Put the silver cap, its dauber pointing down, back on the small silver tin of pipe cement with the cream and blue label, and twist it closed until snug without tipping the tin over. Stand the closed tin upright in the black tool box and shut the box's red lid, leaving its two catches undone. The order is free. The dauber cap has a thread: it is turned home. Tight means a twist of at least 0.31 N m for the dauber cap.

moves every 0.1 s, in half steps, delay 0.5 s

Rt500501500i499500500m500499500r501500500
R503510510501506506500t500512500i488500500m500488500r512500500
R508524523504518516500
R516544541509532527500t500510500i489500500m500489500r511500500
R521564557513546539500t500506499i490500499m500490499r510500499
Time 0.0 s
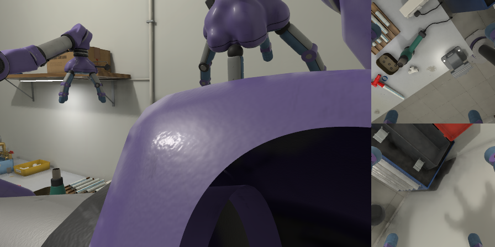C508 R536494361539576552584495445196t500390679i609500679m500609679r391500679 L386509501500600500593500464195t500610679i610500679m500390679r390500679

R523576570515554547500t500505500i489500500m500489500r511500500
R524580576516560548500t500505500i489500500m500489500r511500500
R524582576518562547500t500507500i488500500m500488500r512500500
R524586576518564547500t500508500i489500500m500489500r511500500
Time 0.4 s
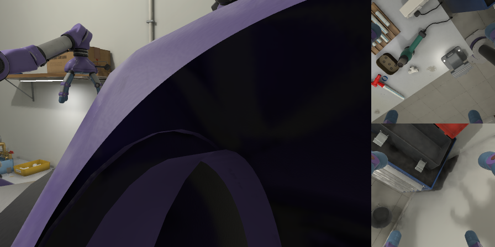C508 R537500365536579549576505435176t500402679i597500679m500597679r403500679 L386508501500600500593500464195t500610679i610500679m500390679r390500679

R523586574518566547500t500509500i489500500m500489500r511500500
R523586574517568546500t500509500i488500500m500488500r512500500
R523588574517570546500t500509500i488500500m500488500r512500500
R523592577515572547500t500509500i488500500m500488500r512500500
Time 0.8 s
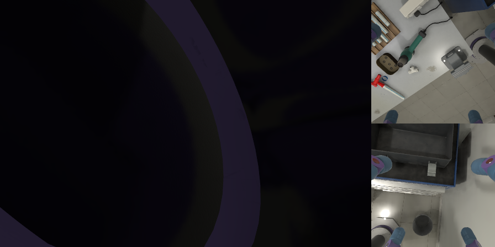C508 R542517380528585544535533413156t500409679i584500679m500584679r416500679 L386508501500600500593500464195t500610679i610500679m500390679r390500679

R522594575515574547500t500509500i488500500m500488500r512500500
R520594576515576547500t500509500i488500500m500488500r512500500
R519596574514578545500t500511500i488500500m500488500r512500500
R519598574513578543500t500512500i488500500m500488500r512500500
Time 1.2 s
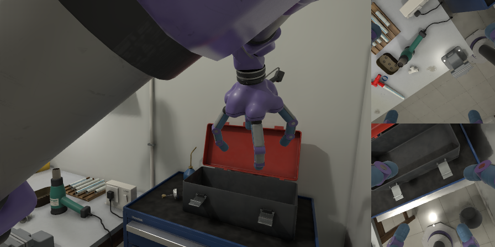C508 R547536396519589541476545414131t500420679i570500679m500570679r430500679 L386508501500600500593500464195t500610679i610500679m500390679r390500679

R515592563511564535500t500512500i487500500m500487500r513500500
R510576542508536518500t500512500i489500500m500489500r511500500
R505552520506514506500t500512500i494500500m500494500r506500500
R502524508t500512500i496500500m500496500r504500500
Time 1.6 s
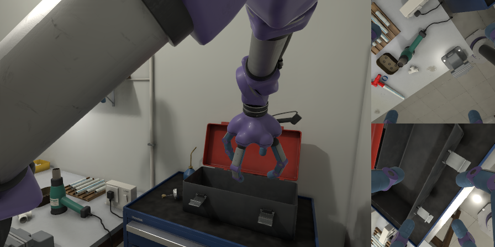C508 R551556411511590541422533447105t500432679i557500679m500557679r443500679 L386508501500600500593500464195t500610679i610500679m500390679r390500679

Rt500502499i497500499m500497499r503500499
Rt500507498i486500496m500486496r514500496
Rt500502499i497500499m500497499r503500499
Rt500510498i489500496m500489496r511500496
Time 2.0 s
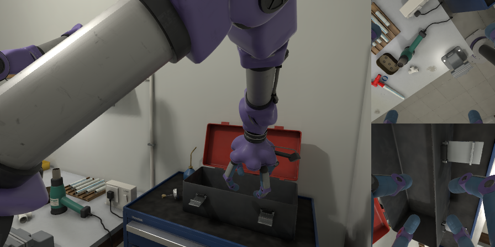C508 R553572421508590543405520476075t500449679i544500679m500544679r456500679 L386509501500600500593500464195t500610679i610500679m500390679r390500679

R500504500t500501501i507500502m500507502r493500502
R501526506t500502501i506500502m500506502r494500502
R503552514
R503558517
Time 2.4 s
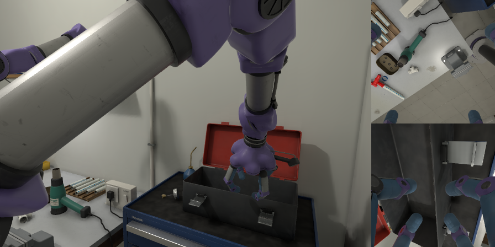C508 R553573421508590544405521476060t500455678i535500677m500535677r465500677 L386509501500600500593500464195t500610679i610500679m500390679r390500679

R502546512
R500534509
R502528508
R501516506
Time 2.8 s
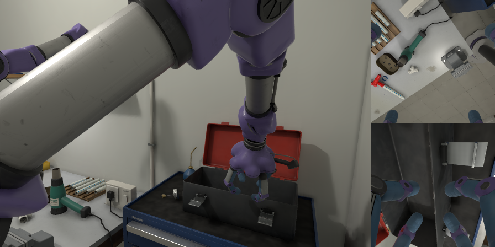C508 R553578423508590544405520476063t500458678i540500679m500540679r460500679 L386508501500600500593500464195t500610679i610500679m500390679r390500679

hold
hold
R500500500
hold
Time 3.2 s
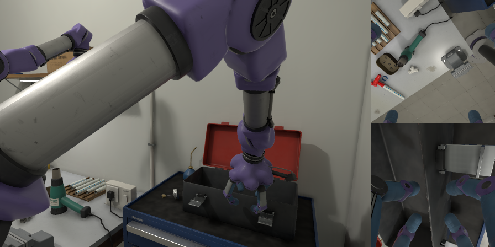C508 R554586425508590544405520476063t500458678i541500679m500541679r459500679 L386509501500600500593500464195t500610679i610500679m500390679r390500679

Rt500504500i495500500m500495500r505500500
hold
Rt500504500i495500500m500495500r505500500
Rt500504500i495500500m500495500r505500500
Rt500504500i495500500m500495500r505500500
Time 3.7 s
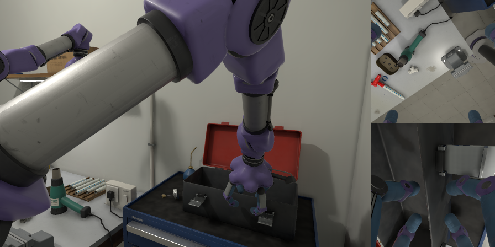C508 R554587425508590544405521476063t500458678i541500679m500541679r459500679 L386509501500600500593500464195t500610679i610500679m500390679r390500679

Rt500504500i495500500m500495500r505500500
Rt500504500i495500500m500495500r505500500
Rt500504500i495500500m500495500r505500500
Rt500504500i495500500m500495500r505500500
Rt500504501i495500500m500495500r505500500
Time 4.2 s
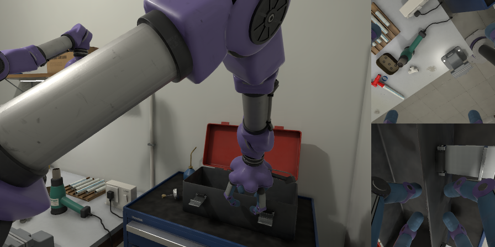C508 R554587425508590544405521476052t500464678i535500679m500535679r465500679 L386509501500600500593500464195t500610679i610500679m500390679r390500679

Rt500504501i495500500m500495500r505500500
Rt500505500i494500500m500494500r506500500
Rt500506500i494500500m500494500r506500500
Rt500506500i494500500m500494500r506500500
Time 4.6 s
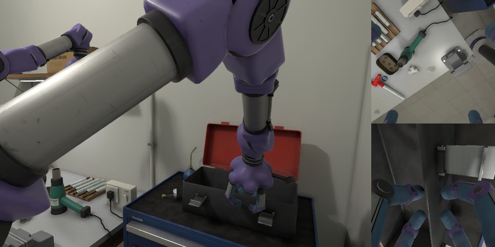C508 R554587425508590544405521476041t500469678i529500679m500529679r471500679 L386509501500600500593500464195t500610679i610500679m500390679r390500679

Rt500505500i494500500m500494500r506500500
Rt500506500i494500500m500494500r506500500
Rt500506499i494500499m500494499r506500499
Rt500506499i498500499m500498499r507500499
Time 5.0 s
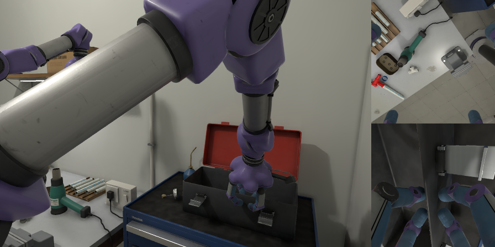C508 R554587425508590544405521476028t500475679i523500679m500523679r477500679 L386509501500600500593500464195t500610679i610500679m500390679r390500679

Rt500503498i494500497m500494497r505500497
Rt500508496i487499493m499487493r512501493
Rt500509494i483499490m499483490r515501490
Ri485498491m498485491r514502491
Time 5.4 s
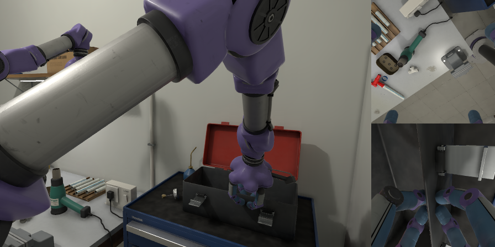C508 R554587425508590544405521476017t500481679i518500680m500518680r483500680 L386509501500600500593500464195t500610679i610500679m500390679r390500679

Rt500510494i486496492m496486492r515502491
Rt500511493i485496491m496485491r517503490
Rt500513493i483495490m496483490r519503489
Rt500513492i482495489m495482489r519503488
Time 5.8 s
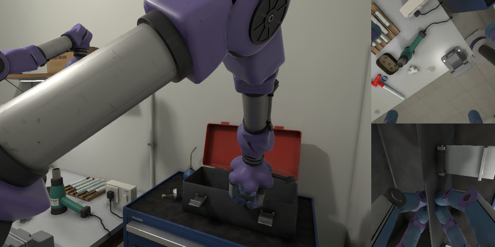C508 R554587425508590543405520476012t500483679i515502679m502515679r485499679 L386509501500600500593500464195t500610679i610500679m500390679r390500679

hold
Ri482494489r519504488
hold
hold
hold
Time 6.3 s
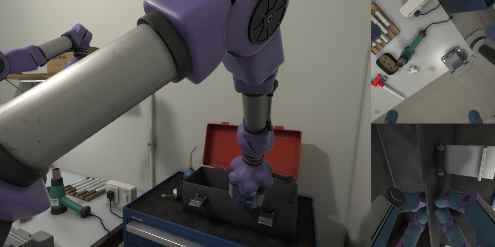C508 R554587425508590543405520475010t500484678i514502678m502514678r486498678 L386509501500600500593500464195t500610679i610500679m500390679r390500679

Ri482493489m493482490
R502496499
hold
R503496501i482492489r520505487
hold
Ri482491489m492483489
hold
R501496497
R501496490
R503496480i483490489m491483489r520507487
R503496469
R503496461
R502496455t501514492i483488490m490484490
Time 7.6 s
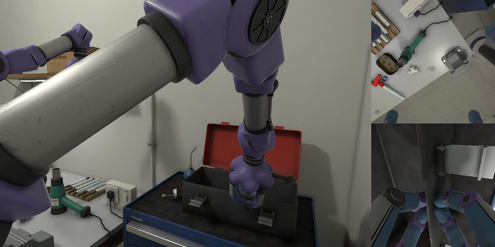C508 R554587425507590543405520475010t500483678i514502678m502513678r486498678 L386509501500600500593500464195t500610679i610500679m500390679r390500679

R502496455
R502496455
R502496455
R502496455
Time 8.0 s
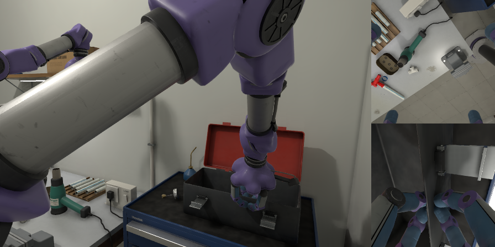C508 R554587418508590543405520475010t500484678i514502678m502513678r486498678 L386509501500600500593500464195t500610679i610500679m500390679r390500679

R503496457t501514492i483488489m490484490r521508487
R503496461
R503496469
R502496476
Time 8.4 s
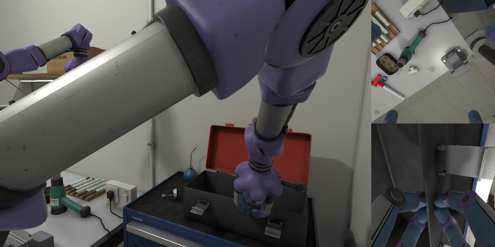C508 R555587410508590543405520475010t500484678i513502678m502513678r486498679 L386509501500600500593500464195t500610679i610500679m500390679r390500679

R501496486t501514492m489484490r521509486
hold
hold
hold
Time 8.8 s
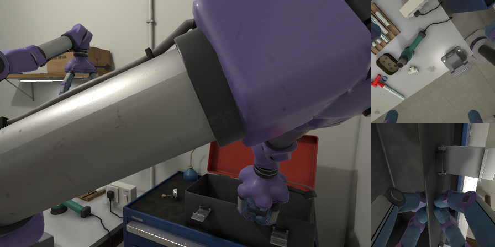C508 R555587401508590543405520475010t500484678i513502678m501513678r486498679 L386509501500600500593500464195t500610679i610500679m500390679r390500679

hold
Rt500508496i491496495m496491495r512504493
Rt500501500i499499500m499499500r501501500
Rt500498500i502500500m500502500r498500500
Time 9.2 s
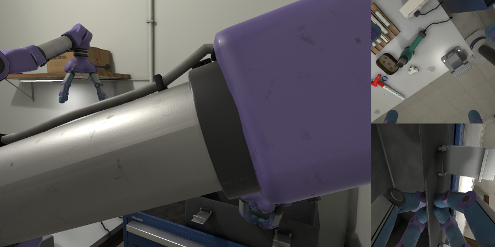C508 R555587399508590542405520475010t500484678i513502678m501513678r486498679 L386509501500600500593500464195t500610679i610500679m500390679r390500679

Rt500496500i504500500m500504500r496500500
Rt500490499i511499499m499510499r489501499
R498502501t500478500i524498499m499520500r476501499
R498502501500500500500t500476500i531498500m499527500r470501500
Rt500479500i525499501m499526501
Rt500489500i514499501m499517501r487501501
hold
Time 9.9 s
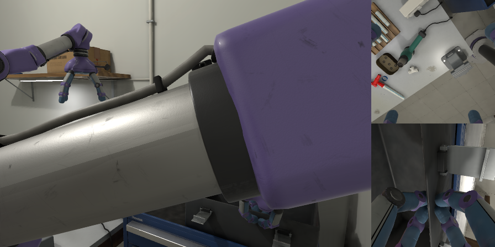C508 R556586399508590543405521476015t500481678i516502678m502516678r483498679 L386509501500600500593500464195t500610679i610500679m500390679r390500679

hold
hold
Rr499500500
hold
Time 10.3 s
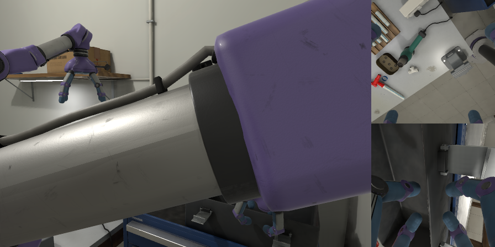C508 R555587400508590544405521476068t500455678i545501678m501543678r455499679 L386509501500600500593500464195t500610679i610500679m500390679r390500679

R499496498
R499486498
R498470497
R497452495501500502500
R481438499506504510500
R454436512515508526500
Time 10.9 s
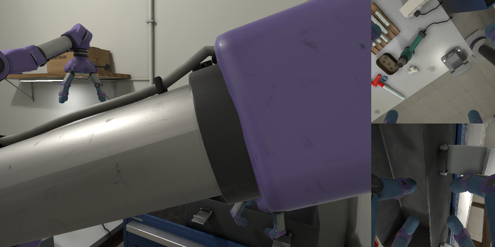C508 R555586399508590543405521476076t500452678i548500678m500547679r452500679 L386509501500600500593500464195t500610679i610500679m500390679r390500679

R435442527525508536500
R436452538531506538500
R447464544531502535500
R459476541527500528500
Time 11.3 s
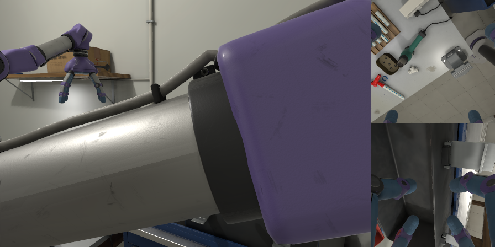C508 R554577399506589545404518477076t500452678i548500678m500547679r452500679 L386509501500600500593500464195t500610679i610500679m500390679r390500679

R470484537524500523500
R470486537524500523500
R466480546529502527500
R461478557534502531500
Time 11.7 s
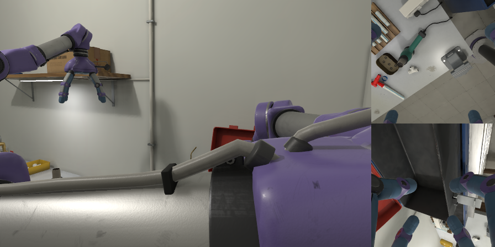C508 R540566406488578561401498483076t500452678i548500678m500548679r452500679 L386508501500600500593500464195t500610679i610500679m500390679r390500679

R462476558534502531500
R467476555533502530500
R469476554529504527500
R470478556525504527500
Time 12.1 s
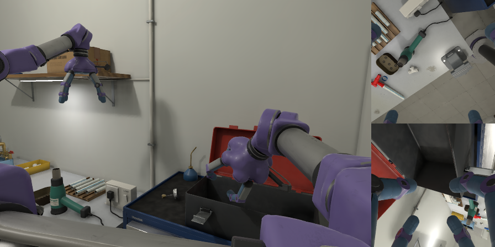C508 R533562415476562574403484482076t500452678i548500678m500548679r452500679 L386509501500600500593500464195t500610679i610500679m500390679r390500679

R469478559522502527500
R468476562522502527500
R466472565520504528500
R466470570518506531500
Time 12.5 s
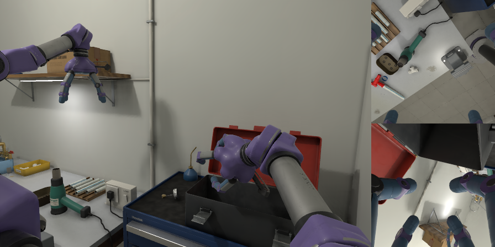C508 R525555427466537586408467478076t500452678i548500678m500548679r452500679 L386509501500600500593500464195t500610679i610500679m500390679r390500679

R467470576517506534500
R465472581517506534500
R465472589516508537500
R463472594518510540500
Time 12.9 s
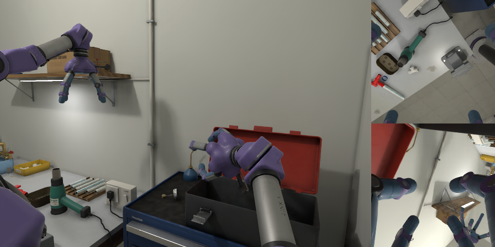C508 R518549440462517591416453473076t500452678i548500678m500548679r452500679 L386509501500600500593500464195t500610679i610500679m500390679r390500679

R459474599520510544500
R458478601521512546500
R459480603521516546500
R461488602519522547500
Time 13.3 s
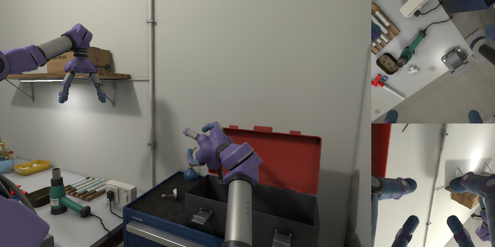C508 R511542458464496593429437470076t500452678i548500678m500548679r452500679 L386509501500600500593500464195t500610679i610500679m500390679r390500679

R466498599517526546500
R472512589512532546500
R479526581507536544500
R486540570502538540500
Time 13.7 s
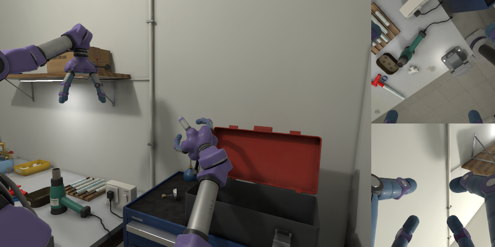C508 R503536479476472593450422464076t500452678i548500678m500548679r452500679 L386509501500600500593500464195t500610679i610500679m500390679r390500679

R495550560498538538500
R508562551494536538500
R523570545493536536500
R547578535493534536500
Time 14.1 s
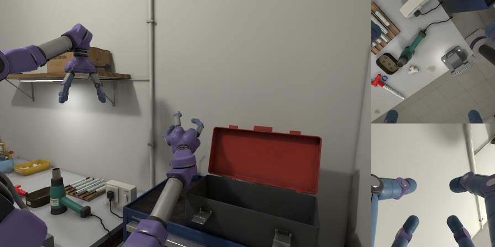C508 R498537499506460592470412464076t500452678i548500678m500548679r452500679 L386509501500600500593500464195t500610679i610500679m500390679r390500679

R564576524497534539500
R563570510499532544500
R552560498504528548500
R542552493509526552500
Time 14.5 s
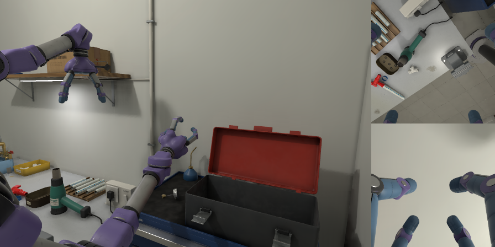C508 R499548510538468587487405471076t500452678i548500678m500548679r452500679 L386508501500600500593500464195t500610679i610500679m500390679r390500679

R534550488510524554500
R526566481501522547500
R520586475489522538500
R522586478482516526500
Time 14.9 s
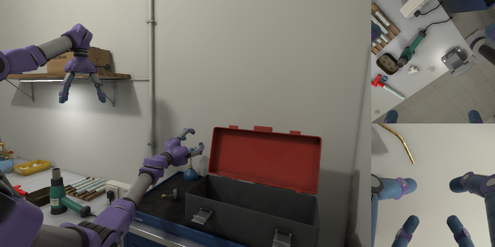C508 R511562512562483576510405471076t500452678i548500678m500548679r452500679 L386509501500600500593500464195t500610679i610500679m500390679r390500679

R527568487484512516500
R531544494
R529522502
R518506504
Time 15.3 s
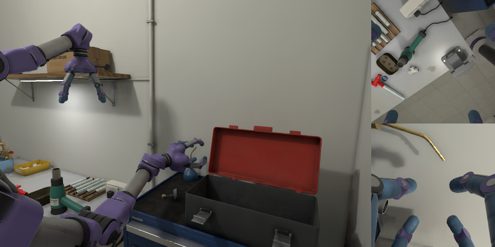C508 R517576508576505565535413465076t500452678i548500678m500548679r452500679 L386508501500600500593500464195t500610679i610500679m500390679r390500679

R507500501
hold
hold
hold
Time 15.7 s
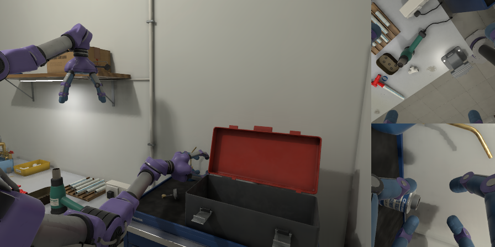C508 R522587507578514560540413469076t500452678i548500678m500548679r452500679 L386509501500600500593500464195t500610679i610500679m500390679r390500679

hold
hold
R498502501
hold
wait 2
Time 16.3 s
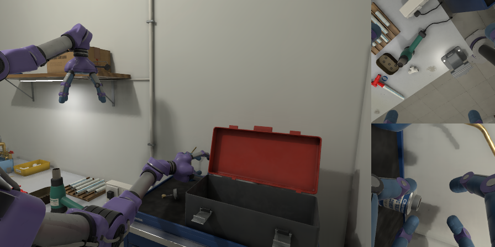C508 R523587507578515560540413469076t500452678i548500678m500548679r452500679 L386509501500600500593500464195t500610679i610500679m500390679r390500679

Rr488500501
Rr487500502
Rr487500502
Rr487500501
Rr488500500
Rr489500500
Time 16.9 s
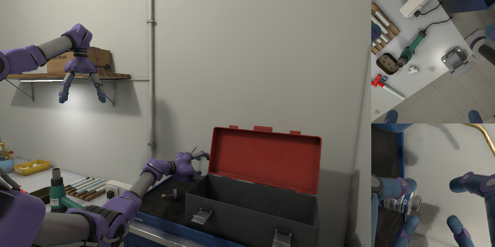C508 R523587507578515560540413469076t500452678i548500678m500548679r447500680 L386509501500600500593500464195t500610679i610500679m500390679r390500679

Rr489500499
Rr490500499
Rr490500498
Rr491500498
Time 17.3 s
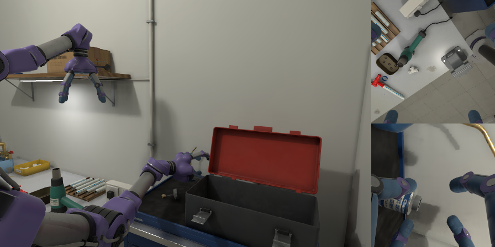C508 R523587507578515560540413469076t500452678i548500678m500548679r433500681 L386509501500600500593500464195t500610679i610500679m500390679r390500679

Rr494500499
hold
hold
R516506505
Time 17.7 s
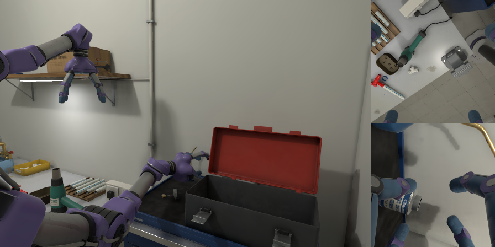C508 R523587507578515560540413469076t500452678i548500678m500548679r421500680 L386509501500600500593500464195t500610679i610500679m500390679r390500679

R534512511498500501500
R553518516497500499500
R561520518
R557520516
R544514512
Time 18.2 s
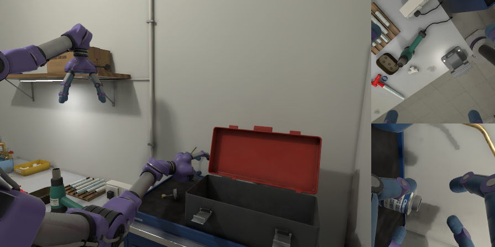C508 R523587507578515560540414469076t500452678i548500678m500548679r416500679 L386509501500600500593500464195t500610679i610500679m500390679r390500679

R525508509
R516504505
hold
hold
